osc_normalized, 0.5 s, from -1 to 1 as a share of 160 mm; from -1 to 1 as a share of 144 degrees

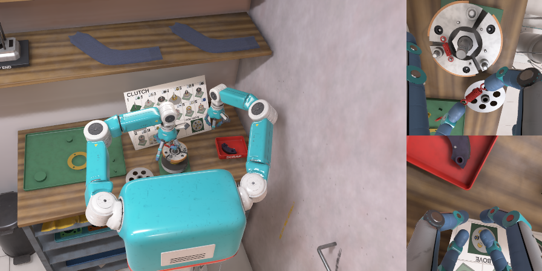R 576 -269 127, 0 1 -100, 34 94 1, 24, tips 0 -19 123, 19 0 123, 0 19 123, -19 0 123. L 415 -8 196, -1 0 -100, -60 -80 0, 36, tips 0 25 111, 87 0 116, 0 -25 111, -86 0 116. Base. Camera -672 176 1555, 63 -20 -75, -21 -97 9

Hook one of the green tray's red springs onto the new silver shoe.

[0.000, 0.000, 0.000, 0.000, 0.000, 0.000, 0.61, 0.000, 0.000, 0.000, 0.000, 0.000, 0.000, 0.000, 0.000, 0.000, 0.000, 0.000, 0.000, -0.016, -0.129, -0.173, 0.001, -0.002, -0.005, 0.66, 0.000, 0.000, 0.000, 0.000, 0.000, 0.000, 0.000, 0.000, 0.000, 0.000, 0.000, 0.000, 0.000, 0.000, 0.000]
